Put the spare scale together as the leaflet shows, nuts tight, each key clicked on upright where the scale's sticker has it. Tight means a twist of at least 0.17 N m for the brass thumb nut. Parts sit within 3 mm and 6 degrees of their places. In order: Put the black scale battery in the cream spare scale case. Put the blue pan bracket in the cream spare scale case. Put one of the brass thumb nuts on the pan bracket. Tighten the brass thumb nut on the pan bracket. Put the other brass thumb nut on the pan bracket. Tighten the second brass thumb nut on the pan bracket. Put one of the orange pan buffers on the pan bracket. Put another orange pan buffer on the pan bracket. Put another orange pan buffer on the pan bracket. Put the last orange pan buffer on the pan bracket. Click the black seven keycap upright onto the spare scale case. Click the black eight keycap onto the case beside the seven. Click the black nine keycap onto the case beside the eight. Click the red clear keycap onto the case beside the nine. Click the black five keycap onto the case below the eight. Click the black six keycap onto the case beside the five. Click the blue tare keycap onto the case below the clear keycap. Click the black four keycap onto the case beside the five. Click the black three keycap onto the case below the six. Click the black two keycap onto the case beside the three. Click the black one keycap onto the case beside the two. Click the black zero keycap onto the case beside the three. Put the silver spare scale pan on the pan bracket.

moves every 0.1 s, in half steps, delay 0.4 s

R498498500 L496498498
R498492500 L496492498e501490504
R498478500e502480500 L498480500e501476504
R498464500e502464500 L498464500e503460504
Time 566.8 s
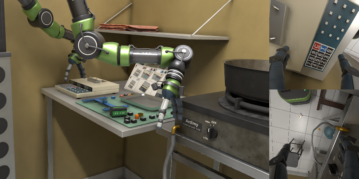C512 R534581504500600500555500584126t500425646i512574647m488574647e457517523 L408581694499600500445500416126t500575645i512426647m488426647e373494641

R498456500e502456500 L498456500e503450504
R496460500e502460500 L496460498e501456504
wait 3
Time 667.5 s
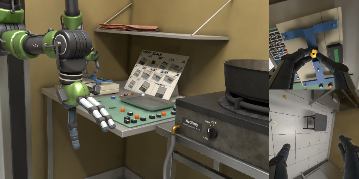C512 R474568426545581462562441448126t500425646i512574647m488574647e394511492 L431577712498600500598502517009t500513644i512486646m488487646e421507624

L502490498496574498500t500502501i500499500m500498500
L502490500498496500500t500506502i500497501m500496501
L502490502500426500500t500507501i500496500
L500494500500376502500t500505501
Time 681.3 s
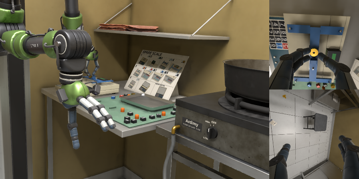C512 R474567426545581462562441448126t500425646i512574647m488574647e394511492 L430576712499600498573502568018t500518645i512483647m488483647e422510616

L498498498502656498500i500504499m500503499
L500498498500662498500t500498499
L500500498499664496500t500498500m500501500
L502498498498666498500t500498500i500503499m500502499
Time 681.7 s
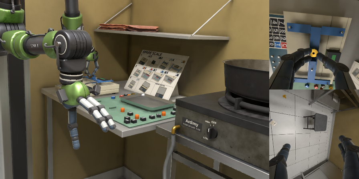C512 R474568426545581462562441448126t500425646i512574647m488574647e394511492 L430577712499600500587501550010t500514644i512486646m488488646e422509618

L502496498496652498500t500499500
L504490499498608498500t500503501i500500499m500498500
L506486503498548498500t500509502i500495500m500491501
L504488500498468500500t500512502i500492500m500489501
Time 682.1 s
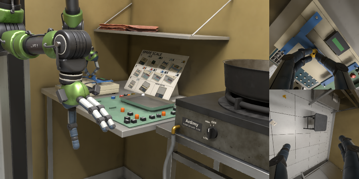C512 R474568426545581462562441448126t500425646i512574647m488574647e394511492 L430577711499600501594501467007t500511643i512487646m488489645e420502633

L500490500498404500500i500492501m500490501
L499494496498362500500m500495501
L499496496500344500500
L498496498500338498500t500501500
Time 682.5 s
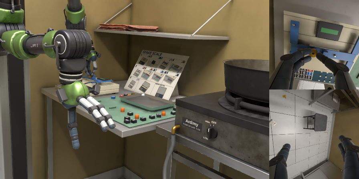C512 R474567426545581462562441448126t500425646i512574647m488574647e394511492 L431576712501600501572500431015t500516644i512484646m488484646e421497640

L500498498502336498500
L500500500502336498500
L502500500504350499500
L502504500504394499500
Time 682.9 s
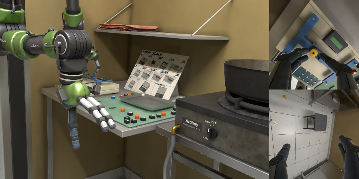C512 R474568426545581462562441448126t500425646i512574647m488574647e394511492 L430576712499600500600501502028t500523645i512478646m488477647e421505627

L502506500504440499500
L502510498
L500512498
L500510498
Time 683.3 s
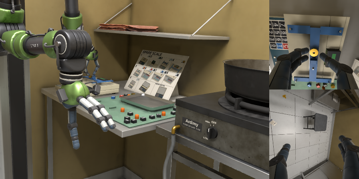C512 R474567426545581462562441448126t500425646i512574647m488574647e394511492 L430576712500600499568501573029t500523645i512478646m488477647e423510614

L500508500
hold
hold
L498498498
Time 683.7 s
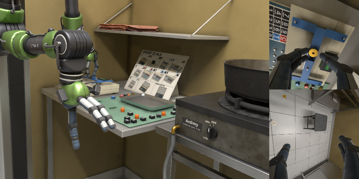C512 R474568426545581462562441448126t500425646i512574647m488574647e394511492 L431578712500600500560500580029t500523645i512478646m488477647e423511612

hold
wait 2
Lt500495500i500504500m500506500
hold
Li500505500m500506500
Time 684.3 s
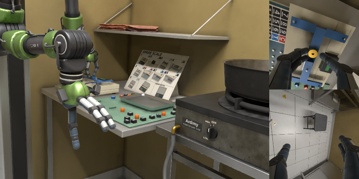C512 R474568426545581462562441448126t500425646i512574647m488574647e394511492 L431578712500600500560500580029t500523645i512478646m488477647e423511612

Lt500495500i500499500m500506500
Li500499500m500506500
Lt500495500m500506500
Lt500498499i500502499m500503498
Lt500487494i500512496m500512494
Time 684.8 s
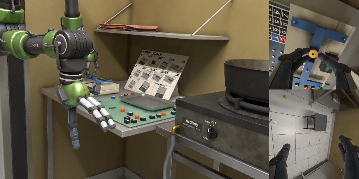C512 R474568426545581462562441448126t500425646i512574647m488574647e394511492 L431578712500600500560500580020t500519645i512480647m488483647e423511612

Lt500477487i500520492m500521490
Lt500472484i500523490m500524488
Lt500480490i500518493m500519491
Lt500485493i500515495m500517493
Lm500517492
